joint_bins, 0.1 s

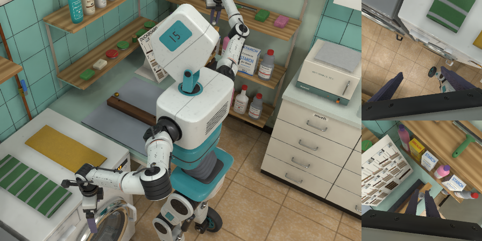R joints 126 75 -99 45 -107 97 16, 403 -765 1137, 19 -24 -95, -77 -63 0, 20. L joints 55 136 -78 130 101 -65 35, 149 517 947, 0 0 -100, 64 -77 -1, 128. Torso joints 385. Base. Camera -519 990 2254, 38 -60 -71, -82 -57 5

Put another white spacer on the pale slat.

127 129 128 129 129 127 128 1 128 128 128 128 128 128 128 255 128 128 128 128
